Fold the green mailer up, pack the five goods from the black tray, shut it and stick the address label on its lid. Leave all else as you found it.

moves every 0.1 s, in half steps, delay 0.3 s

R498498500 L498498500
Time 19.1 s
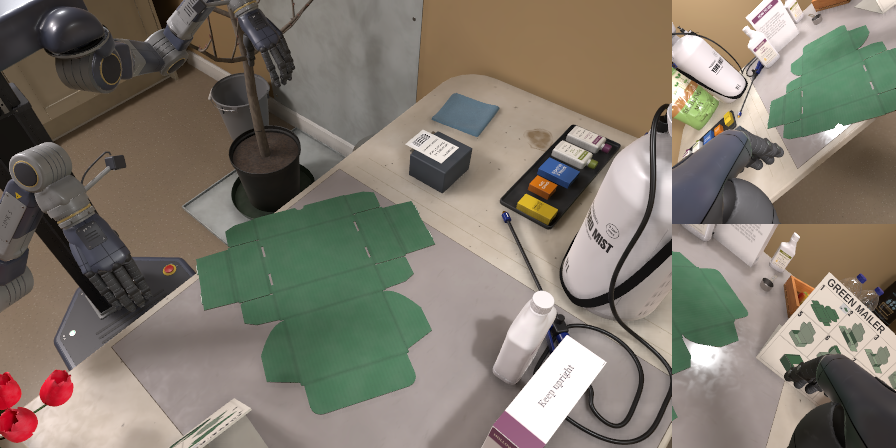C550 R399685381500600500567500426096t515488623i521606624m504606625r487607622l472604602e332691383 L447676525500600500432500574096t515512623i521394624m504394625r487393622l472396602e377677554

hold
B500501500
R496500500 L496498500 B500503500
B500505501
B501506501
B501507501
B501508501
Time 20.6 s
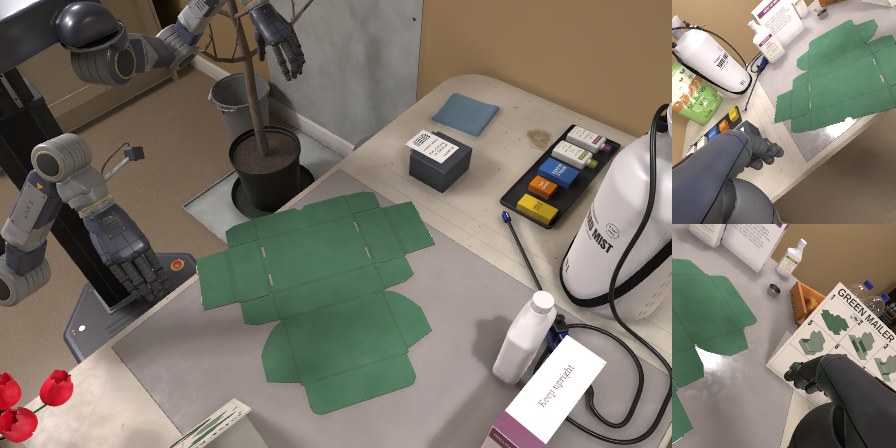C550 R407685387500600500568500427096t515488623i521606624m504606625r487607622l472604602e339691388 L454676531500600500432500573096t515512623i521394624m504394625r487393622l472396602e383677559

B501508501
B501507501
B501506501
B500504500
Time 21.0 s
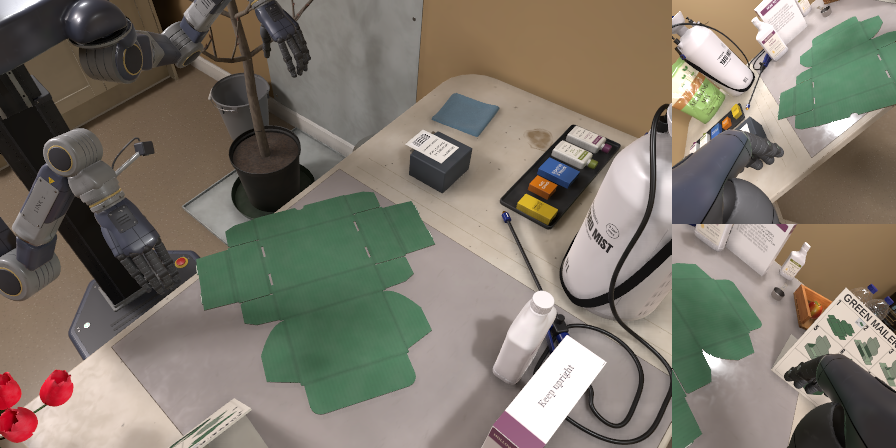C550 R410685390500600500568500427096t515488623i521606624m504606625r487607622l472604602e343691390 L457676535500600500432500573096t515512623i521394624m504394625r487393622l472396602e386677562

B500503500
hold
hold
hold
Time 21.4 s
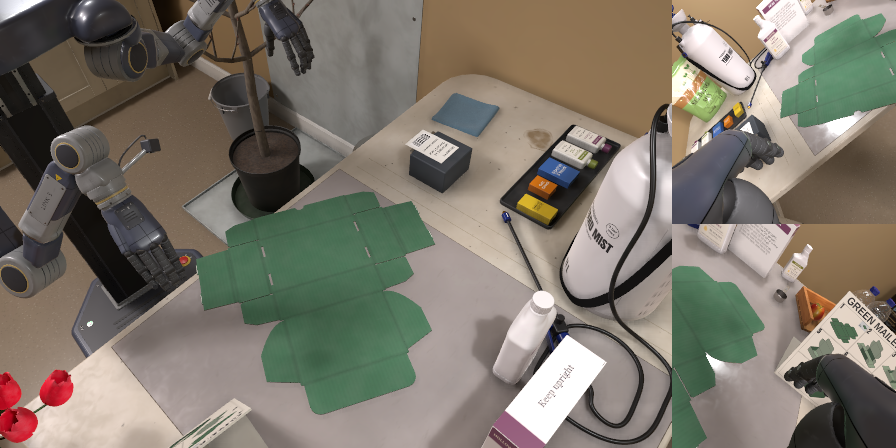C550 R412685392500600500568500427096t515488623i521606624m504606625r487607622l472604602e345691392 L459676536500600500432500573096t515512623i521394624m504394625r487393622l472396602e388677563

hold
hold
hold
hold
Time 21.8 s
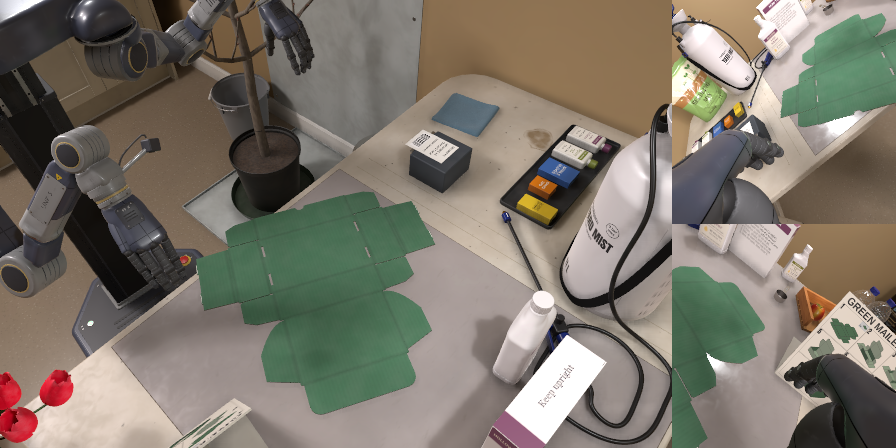C550 R412685392500600500568500427096t515488623i521606624m504606625r487607622l472604602e345691392 L459676536500600500432500573096t515512623i521394624m504394625r487393622l472396602e388677564

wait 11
R498498510504486494500
R502496520508472488500
R502494522510468484500
R504492522512466484500
R504492522512466486500
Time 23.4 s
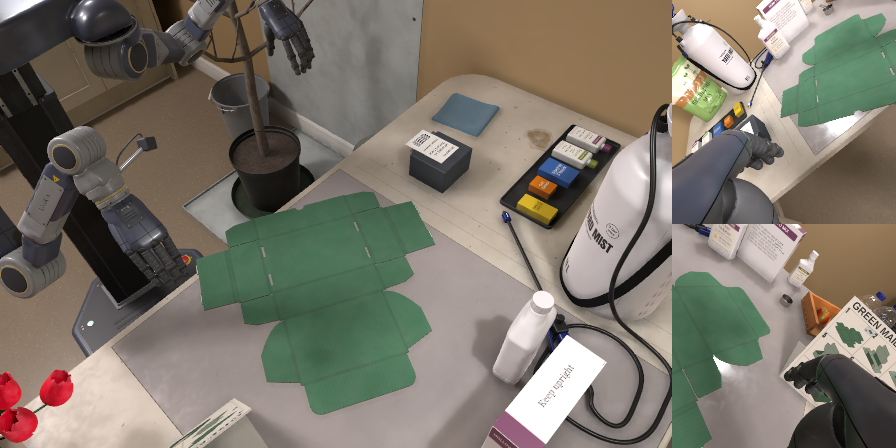C550 R413685393503600502574500432096t515488623i521606624m504606625r487607622l472604602e345692392 L459676536500600500432500573096t515512623i521394624m504394625r487393622l472396602e388677564

R504492522512468486500
R504492522510468484500
R502494522510468484500
R502494522512466486500
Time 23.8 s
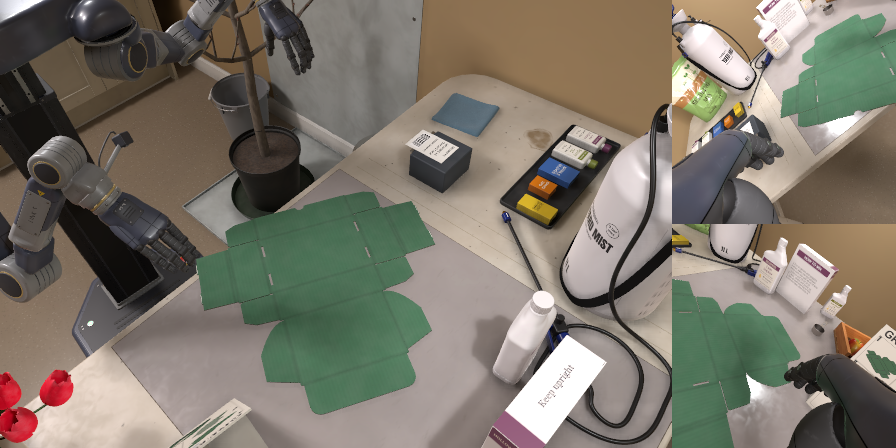C550 R415684399511599512588496453096t515488623i521606624m504606625r487607622l472604602e341696393 L459676536500600500432500573096t515512623i521394624m504394625r487393622l472396602e388677564

R504494522512466486500
R506492522510468486500
R506494524510468486500
R504496522512468484500
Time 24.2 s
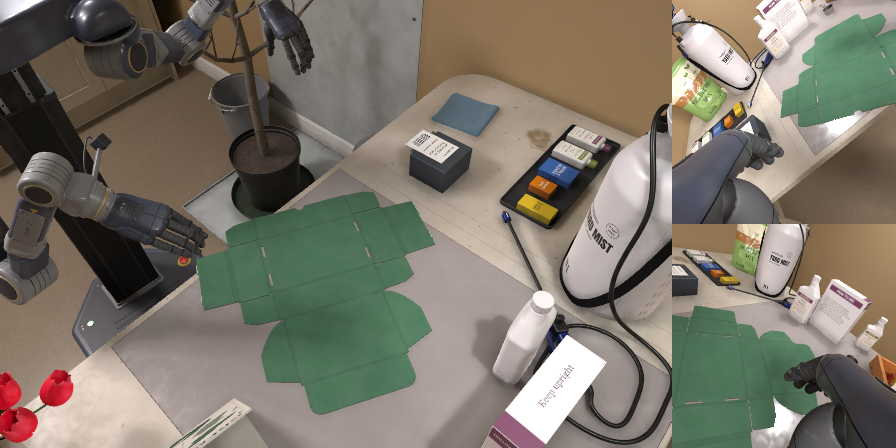C550 R416682404518595524596488476096t515488623i521606624m504606625r487607622l472604602e337699394 L459676536500600500432500573096t515512623i521394624m504394625r487393622l472396602e388677564

R502496522512468484500
R502496520512466486500
R504496520512466486500
R506494520510468486500
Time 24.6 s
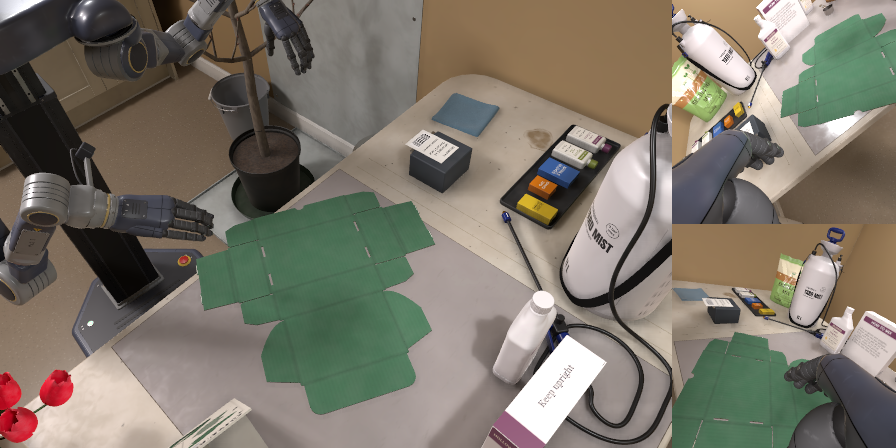C550 R418681410521591536598478499096t515488623i521606624m504606625r487607622l472604602e335701394 L459676536500600500432500573096t515512623i521394624m504394625r487393622l472396602e388677564

R506496524510468486500
R506496524512468486500
R506496524512468486500
R506494522510468484500
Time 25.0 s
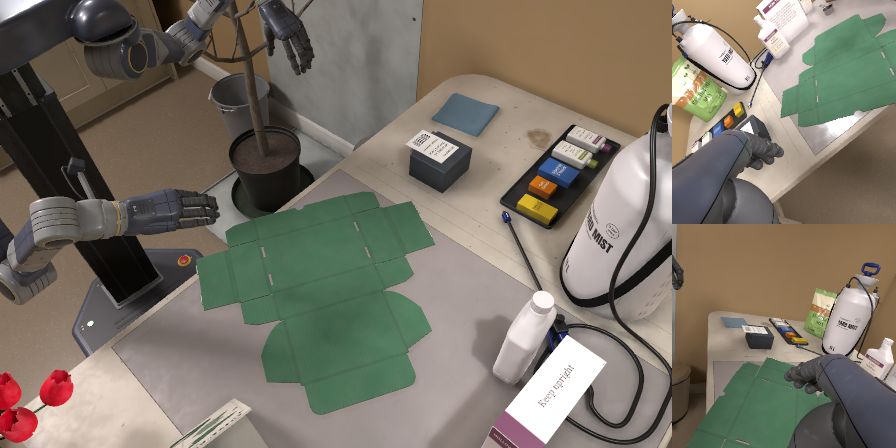C550 R420680415519585548592467522096t515488623i521606624m504606625r487607622l472604602e335701395 L459676536500600500432500573096t515512623i521394624m504394625r487393622l472396602e388677564

R506494522510468484500
R504496524510466486500
R504496524510466486500
R506496524512468486500
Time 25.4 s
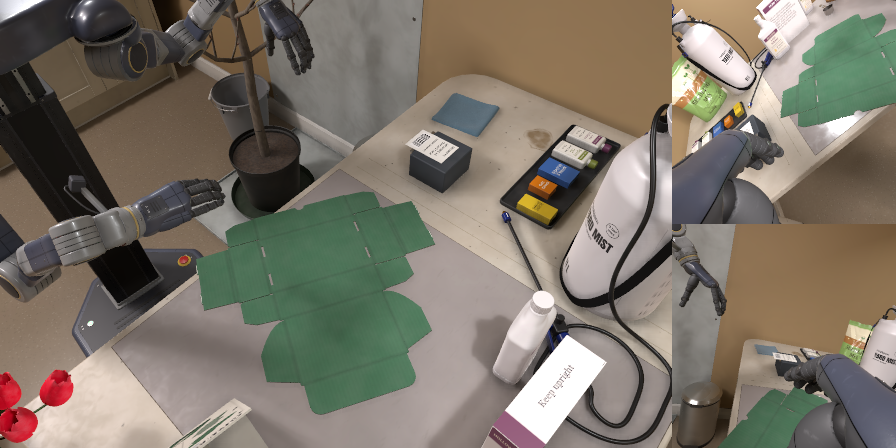C550 R421679420515579560580455540096t515488623i521606624m504606625r487607622l472604602e337700395 L459676536500600500432500573096t515512623i521394624m504394625r487393622l472396602e388677564

R508496524512468486500
R508496524510468486500
R506496522510470486500
R502498514506482492500
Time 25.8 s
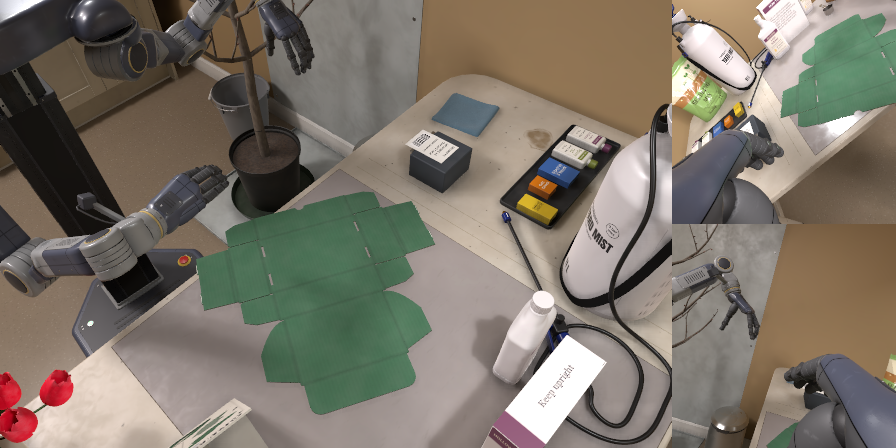C550 R423678426506572569562443554096t515488623i521606624m504606625r487607622l472604602e343696396 L459676536500600500432500573096t515512623i521394624m504394625r487393622l472396602e388677564

R500498504502494498500
hold
hold
hold
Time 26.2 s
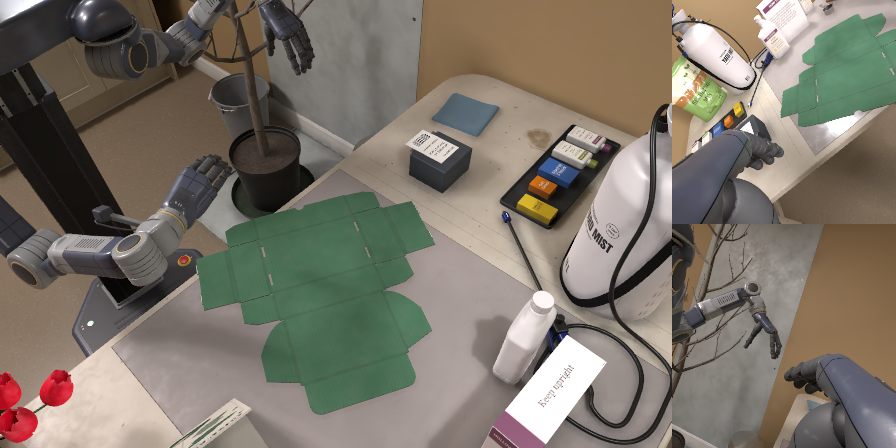C550 R424678430499568573547436560096t515488623i521606624m504606625r487607622l472604602e349691397 L459676536500600500432500573096t515512623i521394624m504394625r487393622l472396602e388677564

hold
R496500500
R494498500
hold
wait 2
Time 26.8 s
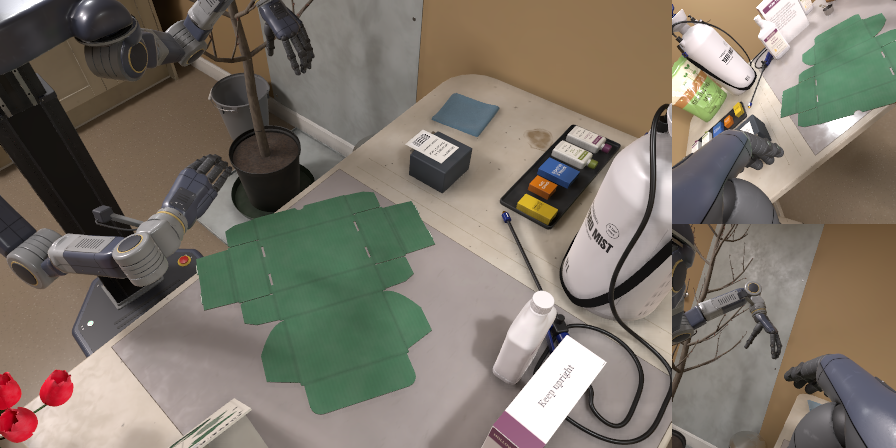C550 R424678430499568573547436560096t515488623i521606624m504606625r487607622l472604602e349691397 L459676536500600500432500573096t515512623i521394624m504394625r487393622l472396602e388677564

L504510478494492490500
L510520456486484478500
L512524446484482474500
L512522446484482474500
L512524448484482474500e464562454
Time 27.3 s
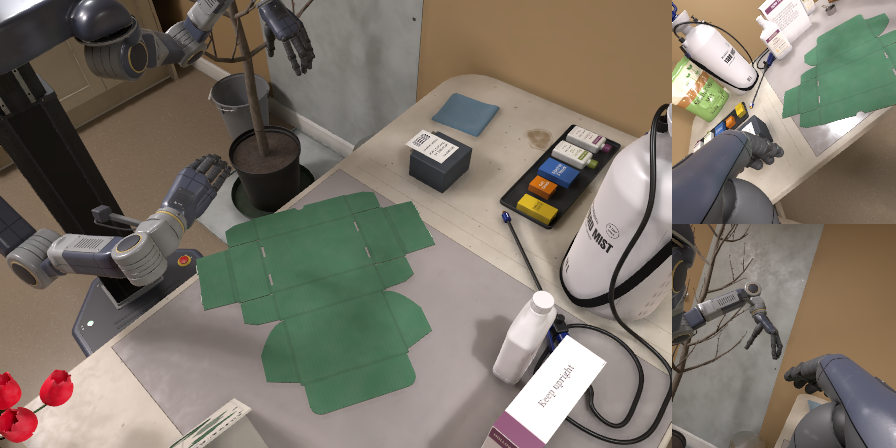C550 R424677430499568573547436560096t515488623i521606624m504606625r487607622l472604602e349691397 L459677534503600498430503571096t515512623i521394624m504394625r487393622l472396602e387679563

L510526450484482474500e460564444
L510526450484482474500e470576420
L512528448484482474500e476580398
L514528446484482474500e474572382
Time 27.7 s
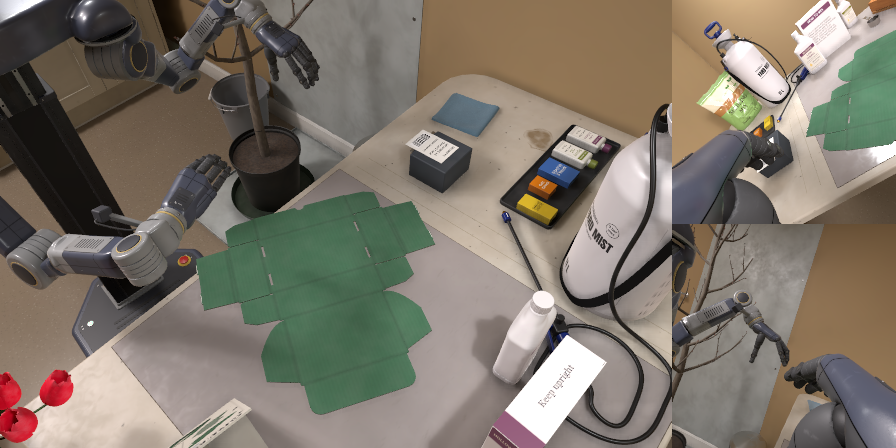C550 R424677430499568573547436560096t515488623i521606624m504606625r487607622l472604602e349691397 L464682522523597488424525559096t515512623i521394624m504394625r487393622l472396602e380694553

L512524446486484476500e474564366
L510522450486484478500e478550354
L510520454488486478500
L508518456488486480500
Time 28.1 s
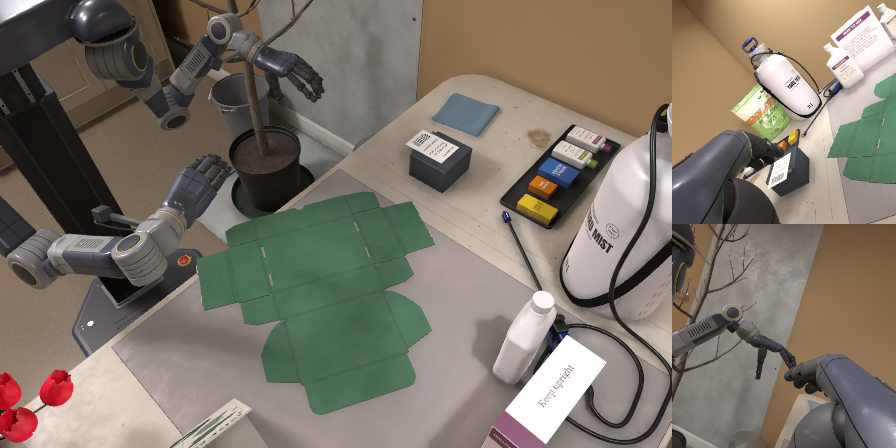C550 R424677430499568573547436561096t515488623i521606624m504606625r487607622l472604602e349691397 L468689511543588481423547544096t515512623i521394624m504394625r487393622l472396602e373711532

L508514458488486482500
L508512460488488482500
L504510472492492488500
L500504488
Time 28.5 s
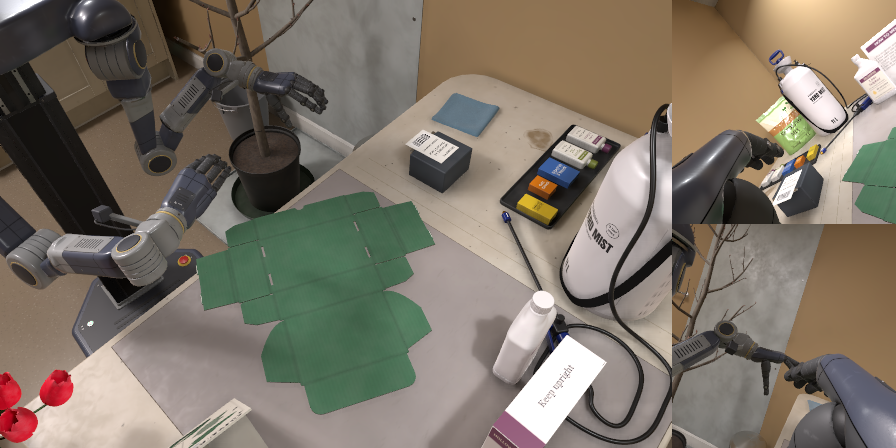C550 R424677430499568573547436561096t515488623i521606624m504606625r487607622l472604602e349691397 L471693500559578479428563530096t515512623i521394624m504394625r487393622l472396602e370719496

hold
L496498502500500500500
R498500500
L498500498
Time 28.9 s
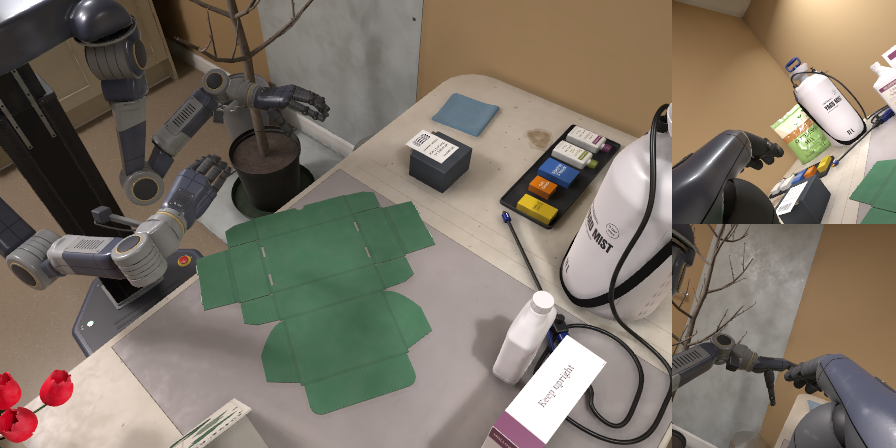C550 R424677430499568573547436560096t515488623i521606624m504606625r487607622l472604602e349691397 L473695494567571479432570522096t515512623i521394624m504394625r487393622l472396602e371714471

L498500498
L500498496498502500500e506498492
L502500492e508498492
L504500486496504502500e506500496
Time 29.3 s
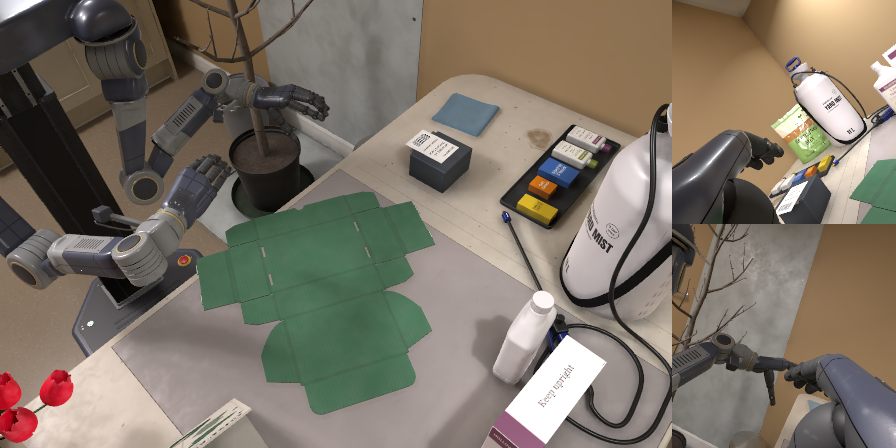C550 R424678430499568573547436560096t515488623i521606624m504606625r487607622l472604602e349691397 L473695494567571479432570522096t515512623i521394624m504394625r487393622l472396602e371714471

L506500480496506504500e508500498
L510500476494506504500e510498496
L512500470494506506500e512498494
L514500464494508506500e516500494
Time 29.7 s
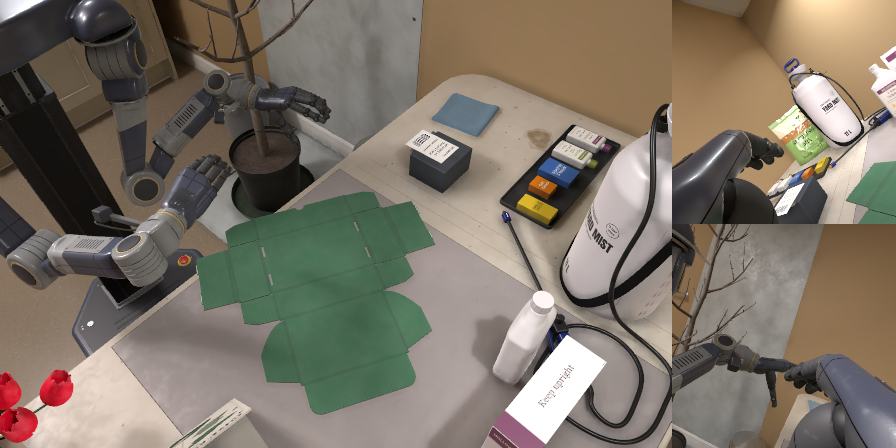C550 R424678430499568573547436560096t515488623i521606624m504606625r487607622l472604602e349691397 L474695492566571476432570522096t515512623i521394624m504394625r487393622l472396602e372713469

L516498460492510506500e520500496
L518496456492510506500e522498496
L518494454494510508500
L518492452496512508500
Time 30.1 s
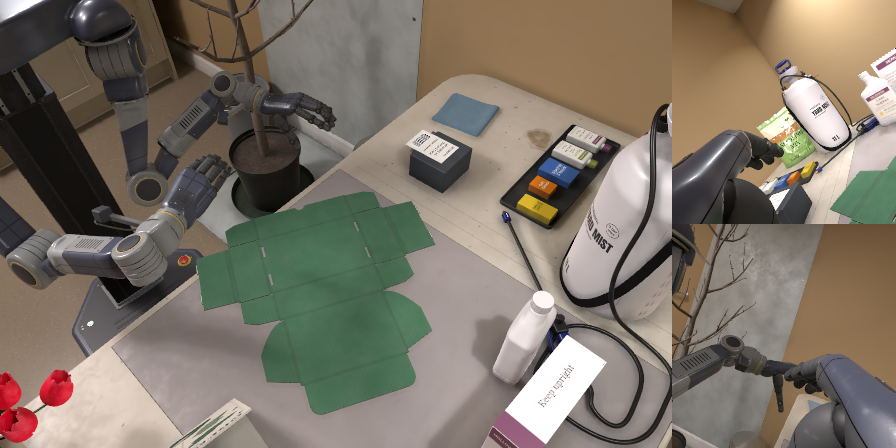C550 R424678430499568573547436560096t515488623i521606624m504606625r487607622l472604602e349691397 L477696485562573470430568522096t515512623i521394624m504394625r487393622l472396602e375713469

L520490452496512508500e530496502
L520490454498510508500e528498506
L518490456502510508500e530498506
L518488456504510508500e534498508
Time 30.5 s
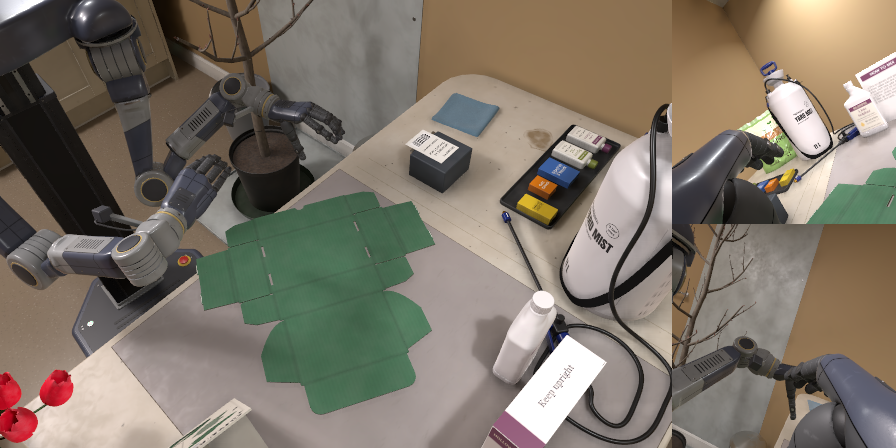C550 R424677430499568573547436560096t515488623i521606624m504606625r487607622l472604602e349691397 L481695474554575462428565525096t515512623i521394624m504394625r487393622l472396602e381713468

L518488460504508508500e534498512
L516490464506508508500e534498514
L516490468510506508500e534498516
L514494472512504508500e532498518
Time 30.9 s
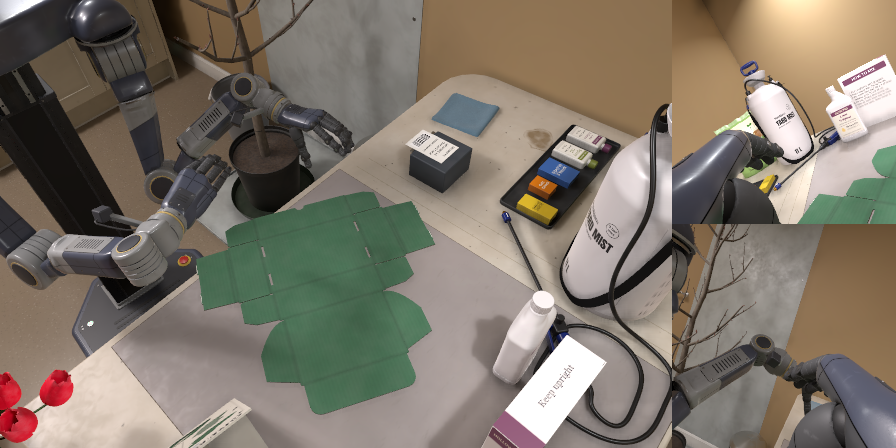C550 R424678430499568573547436560096t515488623i521606624m504606625r487607622l472604602e349691397 L485693464545579458426559532096t515512623i521394624m504394625r487393622l472396602e388712469

L514496476512504506500e530498518
L512498482512502506500e528496518
L510500486512500506500e526496520
L508502490514500506500e524498520
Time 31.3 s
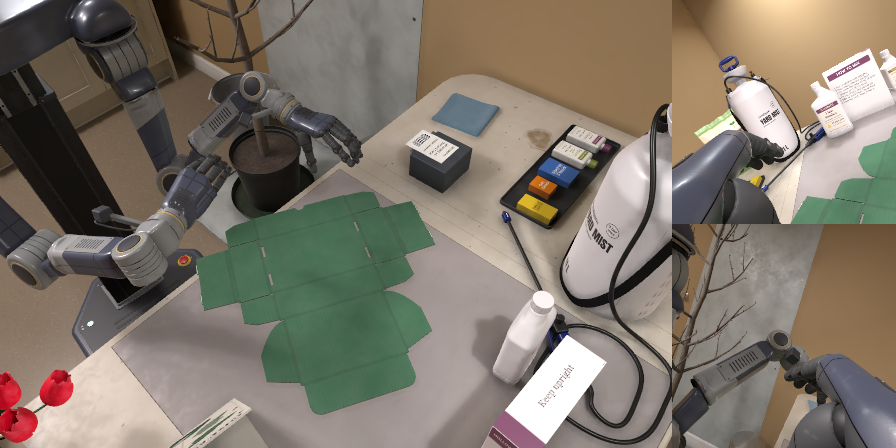C550 R424677430499568573547436560096t515488623i521606624m504606625r487607622l472604602e349691397 L489692457538585462424551539096t515512623i521394624m504394625r487393622l472396602e395712473

L508504494514500506500e522498520
L508504496512498504500e520496518
L506504498512498504500e516498516
L504504500510498502500
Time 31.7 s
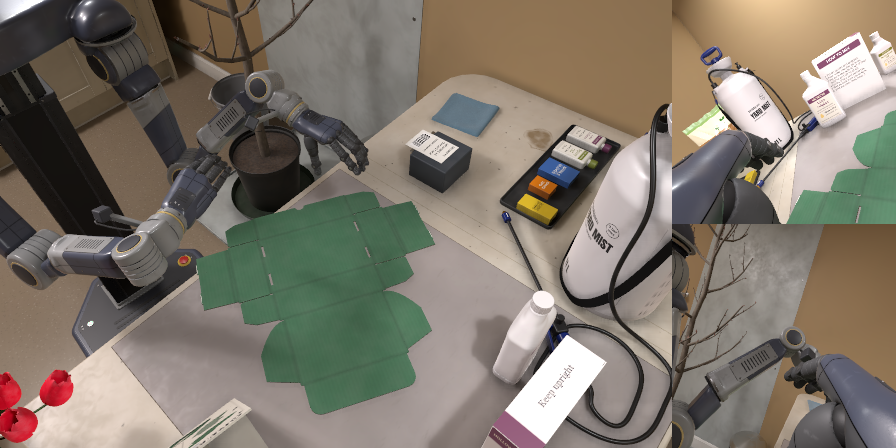C550 R424678430499568573547436560096t515488623i521606624m504606625r487607622l472604602e349691397 L492693454533590471422543545096t515512623i521394624m504394625r487393622l472396602e401711477

L502504502508498502500e510498512
L500502502506498502500
L500500502
hold
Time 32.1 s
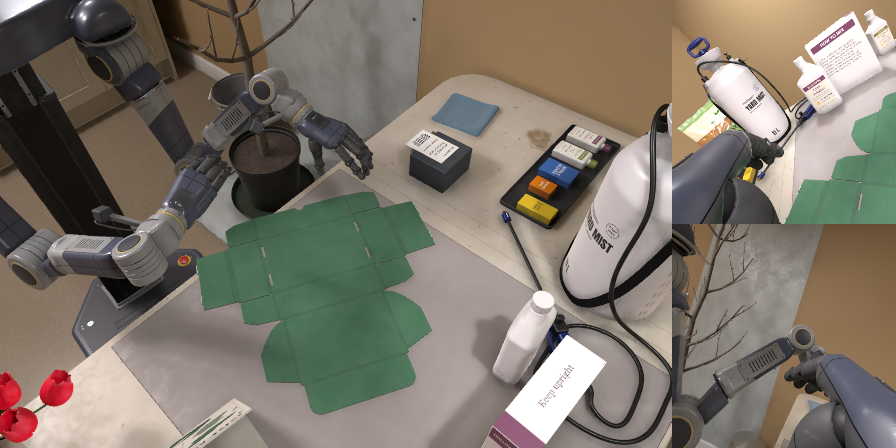C550 R424677430499568573547436560096t515488623i521606624m504606625r487607622l472604602e349691397 L494694454530593480420536547096t515512623i521394624m504394625r487393622l472396602e405710480

hold
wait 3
L494496500
hold
hold
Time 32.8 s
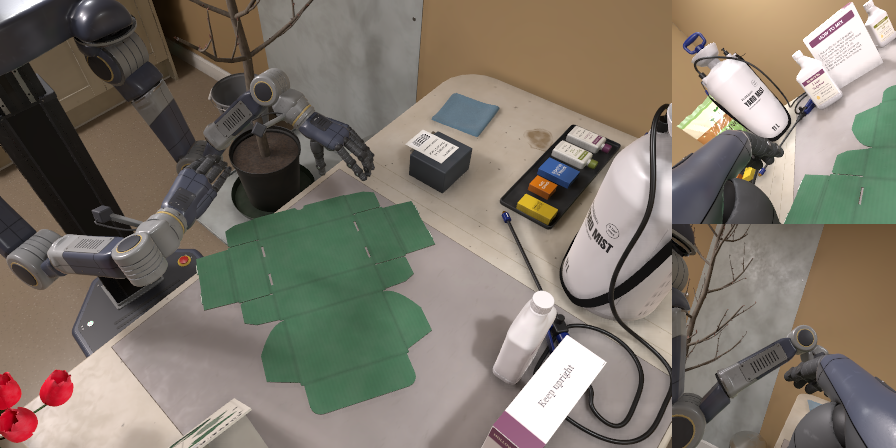C550 R424678430499568573547436560096t515488623i521606624m504606625r487607622l472604602e349691397 L495695454529594482419534548096t515512623i521394624m504394625r487393622l472396602e406710481

hold
B500504501
B502513502
B504525504
B505537506
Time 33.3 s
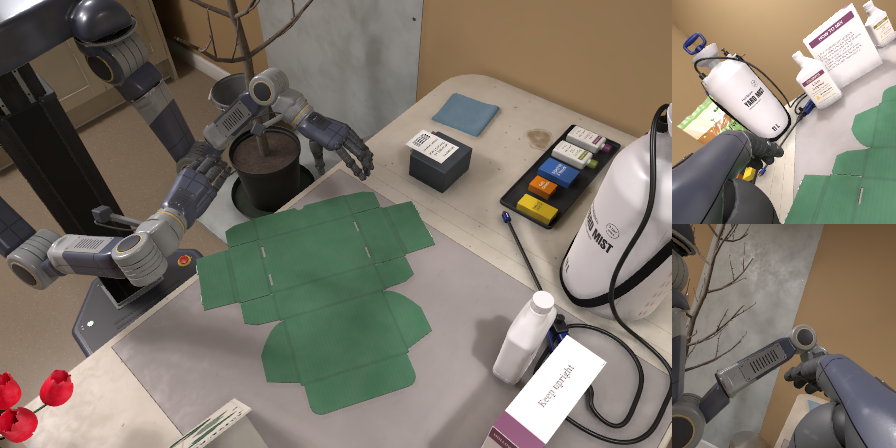C550 R424677430499568573547436560096t515488623i521606624m504606625r487607622l472604602e349691397 L494695454529594482419534548096t515512623i521394624m504394625r487393622l472396602e406710481

B506546508
L504500506500500500500 B507553509
L500498504 B507557510
B507557510
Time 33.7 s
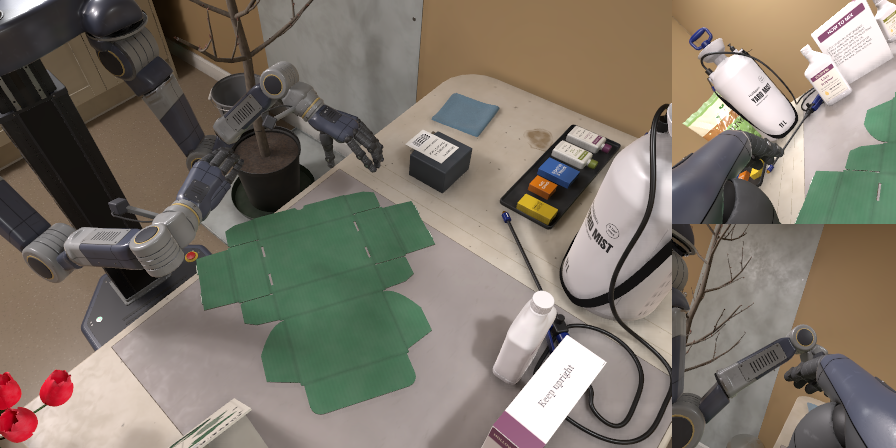C550 R432677436498568573546435561096t515488623i521606624m504606625r487607622l472604602e358691403 L502694461530594483419534547096t515512623i521394624m504394625r487393622l472396602e414710488

B507554509
B507549508
B505542507
B504531506
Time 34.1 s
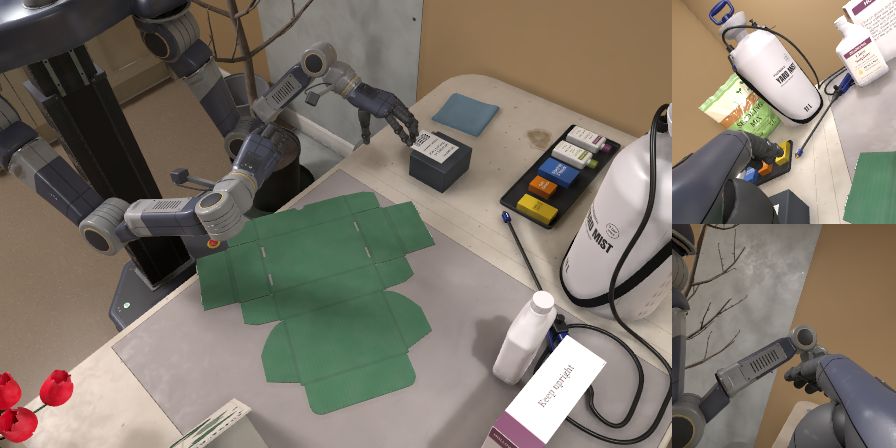C550 R454678455496568573545436562096t515488623i521606624m504606625r487607622l472604602e380691419 L523695482530594484417534544096t515512623i521394624m504394625r487393622l472396602e433710505

B503519504
hold
hold
hold
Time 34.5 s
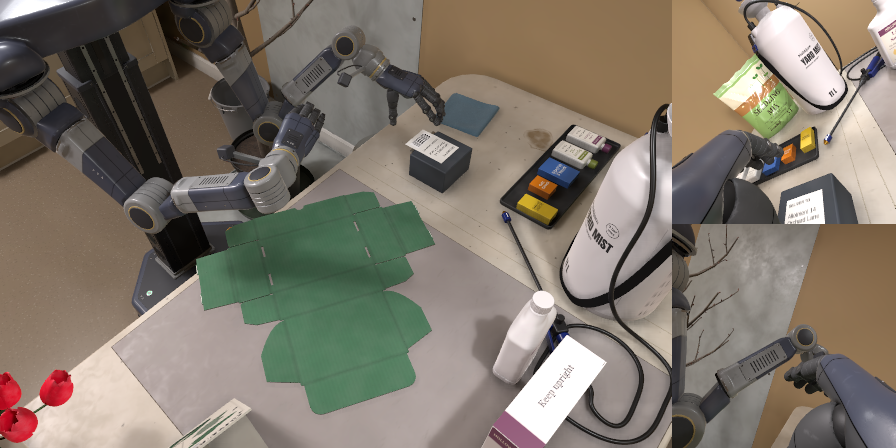C550 R470678469494568573543436563096t515488623i521606624m504606625r487607622l472604602e396691431 L539695498530594484416534542096t515512623i521394624m504394625r487393622l472396602e448710519

hold
hold
hold
hold
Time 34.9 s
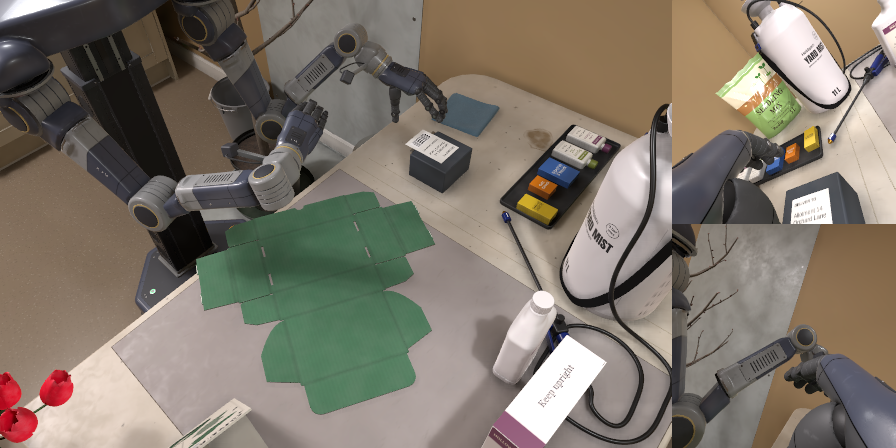C550 R470677469494568573543435563096t515488623i521606624m504606625r487607622l472604602e398691432 L539694498531594485416534542096t515512623i521394624m504394625r487393622l472396602e449710520

hold
hold
hold
R488506486498514506500t500504501i500496501m500495500r500495500l500497502 L496504486502506502500t500495501i500504501m500505500r500505500l500503502
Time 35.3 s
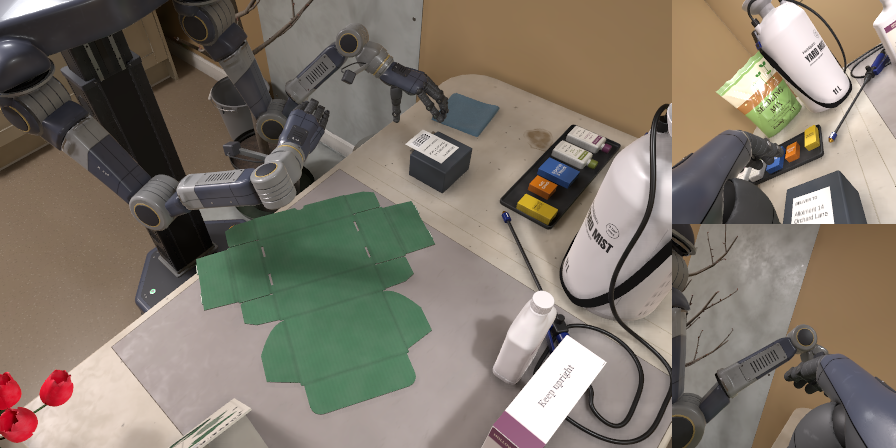C550 R471678470494568573543436564096t515488623i521606624m504606625r487607622l472604602e398691432 L540695499530594485416534542096t515512623i521394624m504394625r487393622l472396602e449710520

R478514470494528514500t500511501i500488501m500488500r500488500l500491505 L496510470504510504500t500489501i500512501m500512500r500512500l500509505
R472518462492534516500i500488501m500488500r500488500 L494510464506512504500t500489501i500512501m500512500r500512500
R472518464494534516500t500513500i500488500m500488500r500488500l501491504 L494508464506512504500t500487500i500512500m500512500r500512500l501509504
R474520466494532516500t500512500i500489500m500488500r500488500l501490503 L494510466506512504500t500488500i500511500m500512500r500512500l501510503
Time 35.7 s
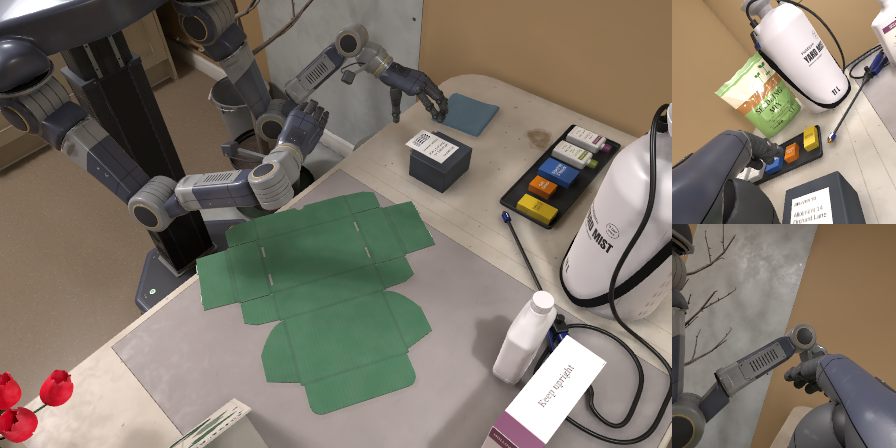C550 R470678469496569573547437562096t515489623i521605625m504605625r488606622l472604602e396693432 L539695498530594485417533544096t515511623i521395625m504395625r487394622l472396602e449710520

R476520468492532516500t500513500i500489500m500488500r500488500l501491502 L496510466506512504500t500488500i500511500m500512500r500512500l501509502
R474520468492534518500t500512500i500489500m500488500r500489500l500492501 L496510466506512504500t500494500i500511500m500512500r500512500l500508501
R474518466494534516500t500510500i500497500m500499500r500495500l500495500 L494510466506512506500t500495500i500504500m500505500r500505500l500506500
R474518466494532516500t500501500i500498500m500498500r500498500 L494510466504512506500t500496500i500504500m500504500r500504500l500505500
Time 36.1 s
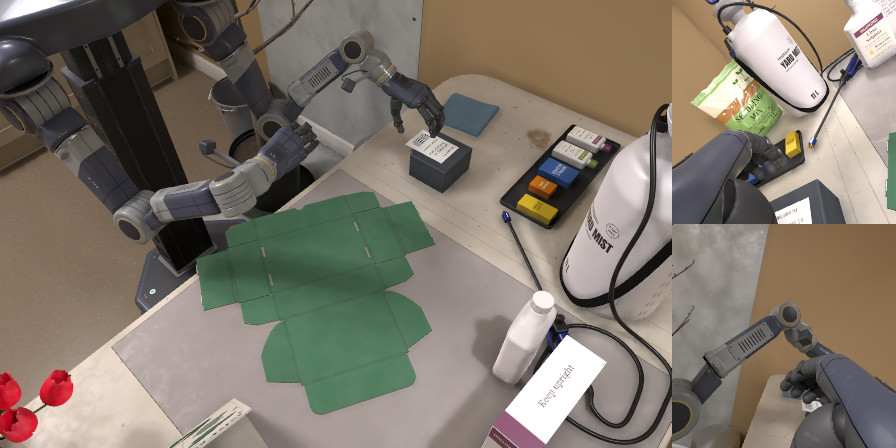C550 R465683461505572569569447550070t515504624i521589626m504590625r488590622l473592608e385702431 L538698490525596487420528553069t515495624i521411626m504410625r488410622l473408608e451709518

R474520466494532516500t500504500i500496500m500498500r500498500l500496500 L496508466504512504500l500504500
R474520464492532516500t501515498i500489499m500492499 L498510466506512504500t500501500i500501500m500501500
R474518462492532518500t500503500i500498500m500499500 L498510468506512504500t500494500i500504500m500503500
R476518464492532518500t500497500m500499500 L498510468504512504500t500498500i500501500m500501500
